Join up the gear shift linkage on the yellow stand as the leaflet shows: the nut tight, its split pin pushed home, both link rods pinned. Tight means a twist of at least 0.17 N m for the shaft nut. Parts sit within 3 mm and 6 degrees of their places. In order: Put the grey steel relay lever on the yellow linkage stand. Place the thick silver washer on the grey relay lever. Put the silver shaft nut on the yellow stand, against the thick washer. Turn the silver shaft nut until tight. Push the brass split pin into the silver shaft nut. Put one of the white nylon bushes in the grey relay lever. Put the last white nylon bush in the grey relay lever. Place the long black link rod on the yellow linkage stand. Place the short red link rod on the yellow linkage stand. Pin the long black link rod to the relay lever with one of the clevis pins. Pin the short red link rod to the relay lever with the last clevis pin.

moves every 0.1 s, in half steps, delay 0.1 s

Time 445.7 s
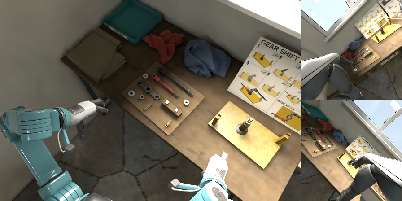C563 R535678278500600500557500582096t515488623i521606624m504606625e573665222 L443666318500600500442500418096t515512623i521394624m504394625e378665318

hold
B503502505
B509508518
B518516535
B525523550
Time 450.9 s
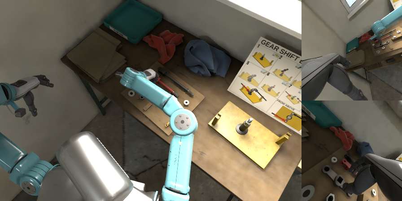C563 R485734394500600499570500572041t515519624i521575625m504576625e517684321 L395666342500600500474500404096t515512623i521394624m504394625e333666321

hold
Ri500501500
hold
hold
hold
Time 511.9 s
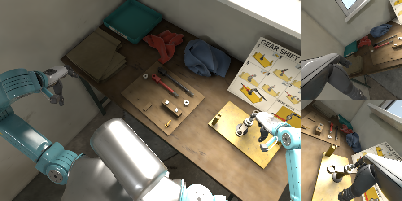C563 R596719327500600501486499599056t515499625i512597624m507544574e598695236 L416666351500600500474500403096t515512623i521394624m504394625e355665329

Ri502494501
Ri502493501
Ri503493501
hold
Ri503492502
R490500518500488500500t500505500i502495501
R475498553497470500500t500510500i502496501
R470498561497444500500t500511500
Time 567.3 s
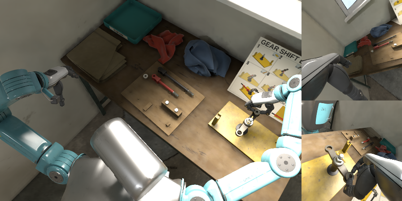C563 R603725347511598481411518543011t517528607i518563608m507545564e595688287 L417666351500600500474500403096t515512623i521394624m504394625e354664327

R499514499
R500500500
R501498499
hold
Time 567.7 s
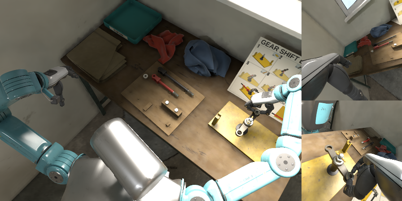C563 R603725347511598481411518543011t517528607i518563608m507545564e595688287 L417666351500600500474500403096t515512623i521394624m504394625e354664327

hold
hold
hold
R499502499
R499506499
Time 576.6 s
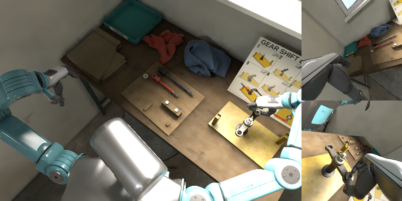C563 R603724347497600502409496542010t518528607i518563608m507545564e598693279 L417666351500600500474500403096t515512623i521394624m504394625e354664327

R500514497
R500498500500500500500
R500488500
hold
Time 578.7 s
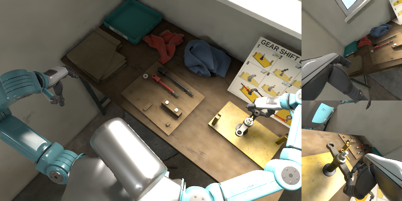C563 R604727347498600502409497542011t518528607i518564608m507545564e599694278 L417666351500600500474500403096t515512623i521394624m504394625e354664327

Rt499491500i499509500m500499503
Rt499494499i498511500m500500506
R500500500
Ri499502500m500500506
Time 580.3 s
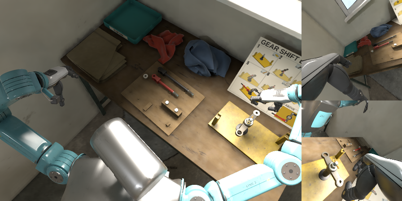C563 R603710347500600501409500542024t517520607i516574608m507543574e597688283 L417666351500600500474500403096t515512623i521394624m504394625e354664327

hold
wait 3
R480506514500502500500i500499500
R454510528500506500500t500503499i501496499m500500499
R430514543500510500500t500501500i500499500m499500500e503504497
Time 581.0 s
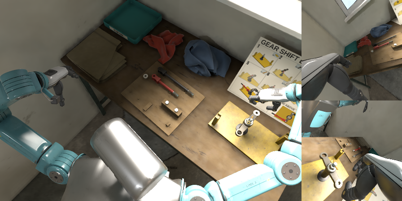C563 R599711350500600501410500544023t517520606i517573608m507543574e597689283 L417666351500600500474500403096t515512623i521394624m504394625e354664327

R417518552500512500500t500501500
R406522558500514500500m500500501
R399524560501514501500
R400522556501516501500
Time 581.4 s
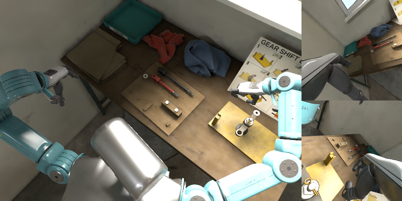C563 R581715361501600501415500552021t517521606i517573608m506543574e596690285 L417666351500600500474500403096t515512623i521394624m504394625e354665327

R403520556501516501500e488498529
R404518554501514501500
R404516554501514501500
R403522556501514501500
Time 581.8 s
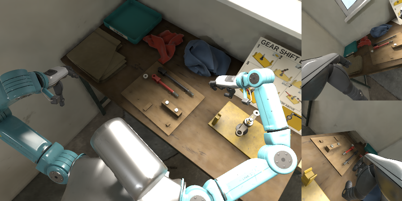C563 R561719372501600501421500561022t517521606i517573608m506543574e593690292 L417666351500600500474500403096t515512623i521394624m504394625e354664327

R402524560501514501500e469494553
R402524560500514500500
R403522561500516500500
R403522561503516500500
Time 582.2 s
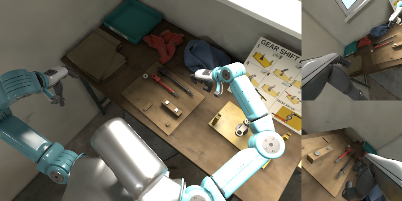C563 R543724383501600500426501568022t517521606i517573608m506543574e587689301 L417666351500600500474500403096t515512623i521394624m504394625e354665327

R403522558503514500500
R404522554501514501500e438494558
R407524554501514501500e434492556
R406522555503514500500
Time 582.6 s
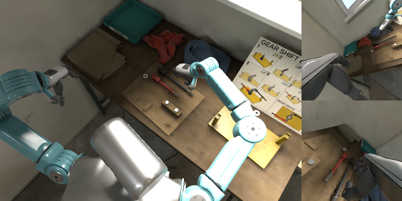C563 R521728396500600500435500576022t517521606i517573608m506543574e572688317 L417666351500600500474500403096t515512623i521394624m504394625e354664327

R404524560501514499500
R403520561501516499500
R404520557501516499500
R404522554501514501500e392506541
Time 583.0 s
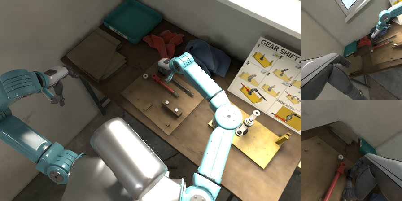C563 R501733408501600500443501582022t517521606i517573608m506543574e553689328 L417666351500600500474500403096t515512623i521394624m504394625e354664327

R407526551501514501500
R426528539503512500500
R448530526501510499500
R477520514
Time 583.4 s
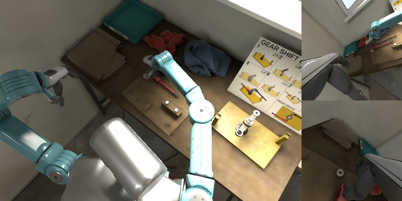C563 R485739416501600500450500587022t517521606i517573608m506543574e533692333 L417666351500600500474500403096t515512623i521394624m504394625e354664327

hold
R501500501
hold
hold
hold
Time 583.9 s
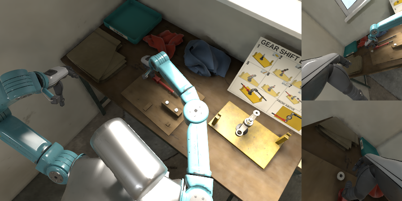C563 R484740417501600500451500587022t517521606i517573608m506543574e532692334 L417666351500600500474500403096t515512623i521394624m504394625e354664327

hold
R491518495
R481534491
R480542490e503526503
R484536494e501524501
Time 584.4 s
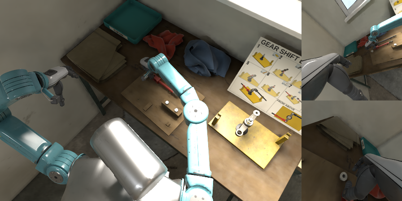C563 R482744416501600500451500587022t517521606i517573608m506543574e532695334 L417666351500600500474500403096t515512623i521394624m504394625e354664327

R493524496e501516501
Re500504500
R500500500
hold
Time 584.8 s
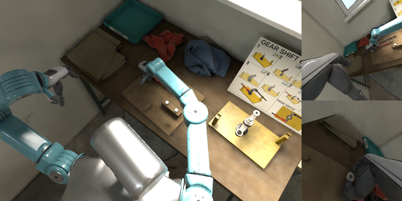C563 R480748415501600501451500587022t517521606i517573608m506543574e532697334 L417666351500600500474500403096t515512623i521394624m504394625e354664327

hold
Rt501505500i501495500
hold
Ri501495500
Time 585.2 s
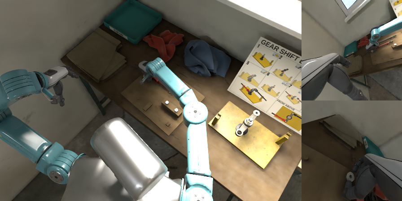C563 R480748415501600500451500587017t517524606i517569608m506543574e532697334 L417666351500600500474500403096t515512623i521394624m504394625e354664327

Rt500502500i500495500
Rt500501500i501495500
Rt500501500i501495500
Rt500503500i501495500
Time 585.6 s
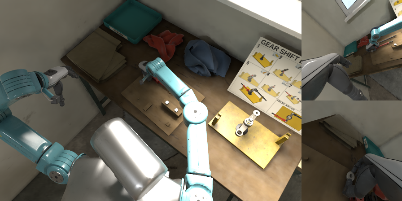C563 R480748415501600501451500587012t517527607i518564608m506543574e532697334 L417666351500600500474500403096t515512623i521394624m504394625e354664327

Rt500499500i500499500
Rt500502499i500498499m500500498
Rt500503498i500497498m500500497
Rt500505498i500496498m500500497
Rm500500497
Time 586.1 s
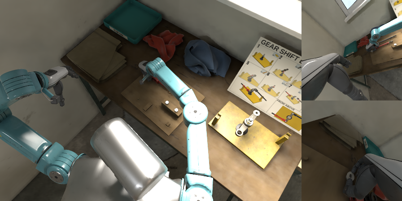C563 R480748415501600501451500587010t517528606i518563608m506543572e532697334 L417666351500600500474500403096t515512623i521394624m504394625e354664327

Rt500503499m500500497
Rm500500497
Rm500500497
R500500500
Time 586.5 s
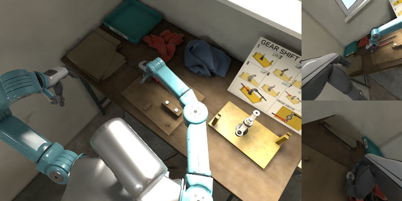C563 R480748415501600501451500587010t517529607i518563608m506544568e532697334 L417666351500600500474500403096t515512623i521394624m504394625e354664327

R500484500i501495498m500500497
R500464500
R507450493501498501500
R519448482500494500500m500501498
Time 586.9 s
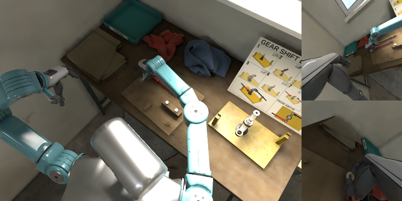C563 R480743415501600501451500587009t518529607i518563608m506544566e532696334 L417666351500600500474500403096t515512623i521394624m504394625e354665327

R539442468500490500500
R553436456500484500500
R562434448500482500500e586464472
R563434447499482501500e580466467
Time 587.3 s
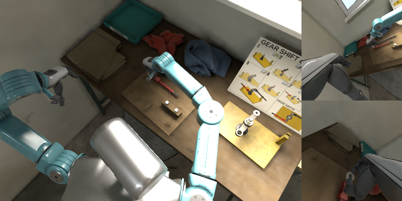C563 R490729406501600502442499582010t518529607i518563608m506545564e548688330 L417666351500600500474500403096t515512623i521394624m504394625e354664327

R565432445497482500500
R566430444497480500500
R566430441499480499500
R568436438500482500500
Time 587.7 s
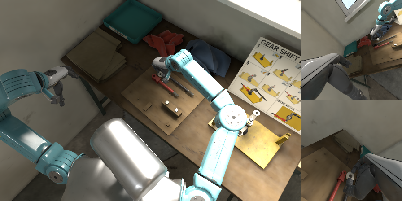C563 R502717396501600501433499574010t518529607i518563608m506545564e560683324 L417666351500600500474500403096t515512623i521394624m504394625e354664327

R574456435497482500500
R582480431497480500500e572504446
R584500430497480500500e573512439
R585510425497480500500e571520435
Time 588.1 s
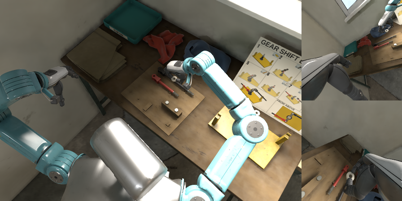C563 R518709383501600502424499565010t518529607i518563608m506545564e574682314 L417667351500600500474500403096t515512623i521394624m504394625e354664327

R585514425497482500500e565524429
R588518425499482499500
R586516427500482500500
R585516425499480501500
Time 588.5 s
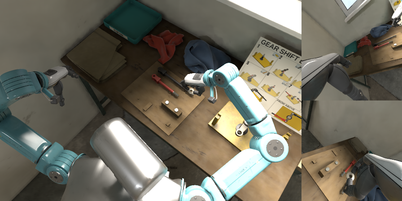C563 R537712365501600502415499553010t518529607i518563608m506545564e591688295 L417666351500600500474500403096t515512623i521394624m504394625e354664327

R582514426497480500500
R580512424497480500500
R582510428497482500500e527510428
R584512430497482500500
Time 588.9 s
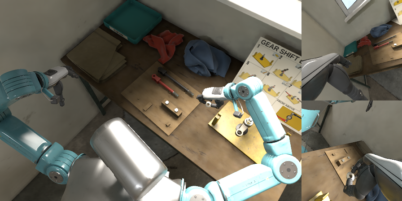C563 R554715350500600502409499541010t518529607i518563608m506545564e598693280 L417666351500600500474500403096t515512623i521394624m504394625e354664327

R584514430499482499500
R581516427499480499500
R582516426499482499500
R582514428497482500500
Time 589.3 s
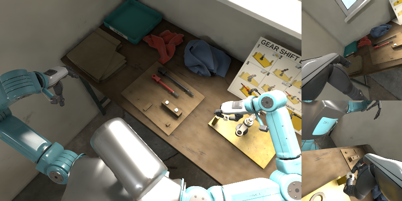C563 R571718335500600502404500529010t518529607i518563608m506545564e601695266 L417666351500600500474500403096t515512623i521394624m504394625e354664327

R569516443497484500500
R547520462500488500500
R524516482499494499500
hold
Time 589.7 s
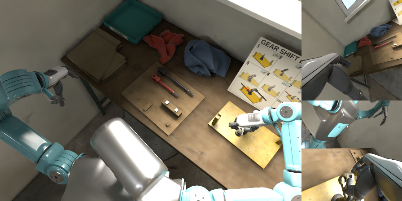C563 R581721326500600502402499521010t518529607i518563608m506545564e601697258 L417666351500600500474500403096t515512623i521394624m504394625e354664327

hold
hold
hold
R501500499
hold
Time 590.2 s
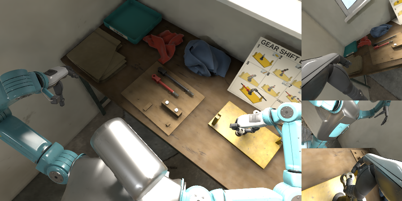C563 R581721326500600501402500521010t518529607i518563608m506545564e601697259 L417666351500600500474500403096t515512623i521394624m504394625e354664327

hold
hold
R499504501493500499500
R499506501484500497500
R497508500481500494500
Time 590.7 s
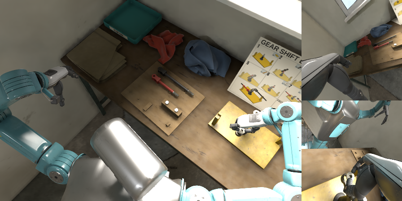C563 R581722326501600496402502521010t518529607i518563608m506545564e601697261 L417666351500600500474500403096t515512623i521394624m504394625e354664327

R497506500483500495500
R499502499490500496500
hold
R500500500
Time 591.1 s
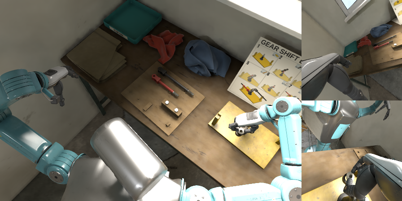C563 R581723325504599488402506520010t518529607i518563608m506545564e601697264 L417666351500600500474500403096t515512623i521394624m504394625e354664327

hold
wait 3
R500502500496500499500
R497504500493500496500
R496506502491500495500
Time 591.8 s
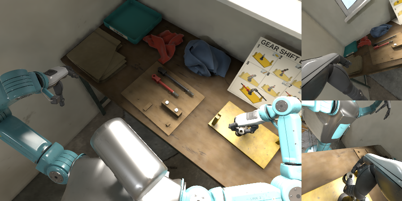C563 R581723325505599485402508520010t518529607i518563608m506545564e601697265 L417666351500600500474500403096t515512623i521394624m504394625e354664327

R497506503491500495500
R499506501493500496500
R500504500
hold
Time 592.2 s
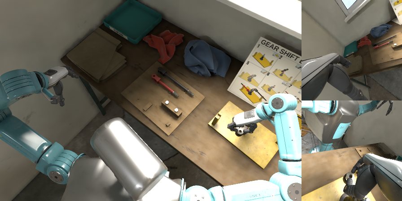C563 R581724325507598481403511520010t518529607i518563608m506545564e601697267 L417666351500600500474500403096t515512623i521394624m504394625e354664327

R501502499
R500504500
hold
R500502500
